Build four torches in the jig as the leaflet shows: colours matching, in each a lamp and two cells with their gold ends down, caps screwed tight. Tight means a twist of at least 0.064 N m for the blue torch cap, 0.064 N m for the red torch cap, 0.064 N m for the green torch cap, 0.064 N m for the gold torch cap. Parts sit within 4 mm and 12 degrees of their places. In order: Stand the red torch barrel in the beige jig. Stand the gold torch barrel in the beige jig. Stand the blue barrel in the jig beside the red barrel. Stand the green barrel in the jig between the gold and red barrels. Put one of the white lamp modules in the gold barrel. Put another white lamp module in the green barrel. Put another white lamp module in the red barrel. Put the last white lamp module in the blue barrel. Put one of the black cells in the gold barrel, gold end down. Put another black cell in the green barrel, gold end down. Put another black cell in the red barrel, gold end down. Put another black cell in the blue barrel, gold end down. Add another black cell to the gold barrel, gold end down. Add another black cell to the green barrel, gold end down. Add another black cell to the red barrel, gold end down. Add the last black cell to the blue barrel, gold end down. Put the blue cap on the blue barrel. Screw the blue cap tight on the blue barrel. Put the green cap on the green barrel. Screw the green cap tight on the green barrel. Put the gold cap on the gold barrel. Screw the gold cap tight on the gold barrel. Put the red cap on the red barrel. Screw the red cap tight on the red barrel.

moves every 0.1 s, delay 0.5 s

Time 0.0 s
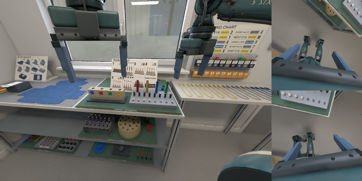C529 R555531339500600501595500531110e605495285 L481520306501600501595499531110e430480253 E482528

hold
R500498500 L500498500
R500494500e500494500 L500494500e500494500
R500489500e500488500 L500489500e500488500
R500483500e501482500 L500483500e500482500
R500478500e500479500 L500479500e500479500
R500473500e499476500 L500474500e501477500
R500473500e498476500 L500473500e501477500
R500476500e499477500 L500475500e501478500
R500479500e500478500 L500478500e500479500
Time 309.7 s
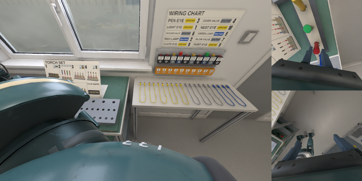C545 R624524250500600501579500439110e607489179 L336605342500600500443500418029e386538288 E538544

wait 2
L500500500500520500500
L500500500500540500500
L500500500500549500500
L500500500500549500500
L500500500500549500500
L499500500500549499500e500505500
L499500500499549499500
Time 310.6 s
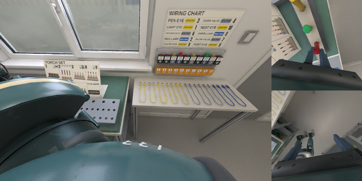C545 R624524250500600501579500439110e607489179 L336605342500600500435500424020e386538288 E538544

L500500500499549500500
L500500499500550500500
L500499499500548500500
L500499500500538500500
L500500500499528500500
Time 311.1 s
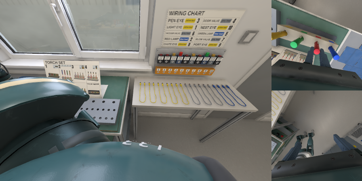C545 R624524250500600501579500439110e607489179 L336606342500600501400500502020e386539287 E538544

L500500500499523500500e499503501
L500500500500522500500
L499500499500522500500
L499500499500522500500
L499500500499521500500
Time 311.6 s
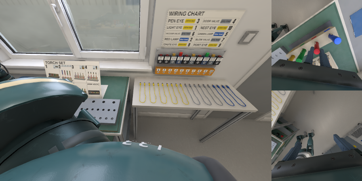C545 R624524250500600501579500439110e608490179 L336606342500600501438499578020e386539287 E538544

L499500500499520500500
L500500500500498500500
hold
hold
hold
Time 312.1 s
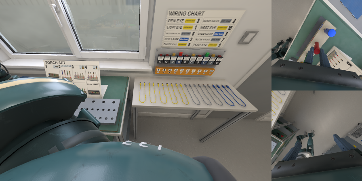C545 R624524250500600501579500439110e607490179 L336606342500600501473499596020e386540287 E538544

hold
L500500500500500500520
hold
hold
hold
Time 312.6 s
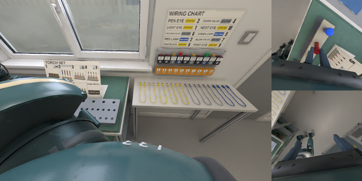C545 R624524250500600501579500439110e608490179 L336606342500600500475500597020e386540287 E538544

hold
hold
L500490500
L500479500
L502467499
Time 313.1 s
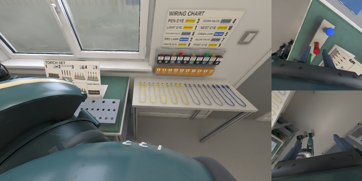C545 R624524250500600501579500439110e608490179 L336606342500600500475500597040e386540287 E538544

L505461498
L511460494
L516465490e498484475
L518478488
L517490490
L510497494
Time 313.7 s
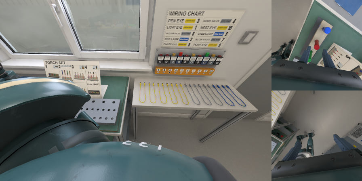C545 R624524250500600501579500439110e608490179 L337594342500600501475499597040e385534284 E538544

L504499498
hold
hold
hold
hold
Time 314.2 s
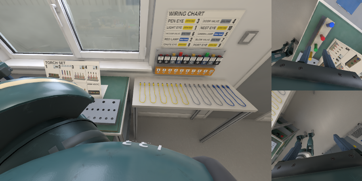C544 R624524250500600501579500439110e608490179 L344583337499600501475499597040e385528273 E538544

hold
hold
hold
hold
hold
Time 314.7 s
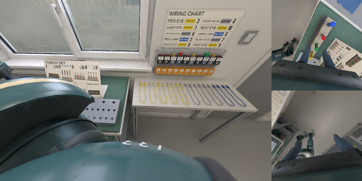C545 R624524250500600501579500439110e608490179 L344583337500600500475500597040e385528273 E538544

hold
hold
hold
hold
hold
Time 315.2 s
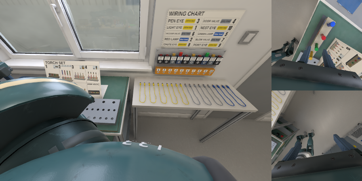C545 R624524250500600501579500439110e608490179 L344583337500600500475500597040e385528273 E538544

done
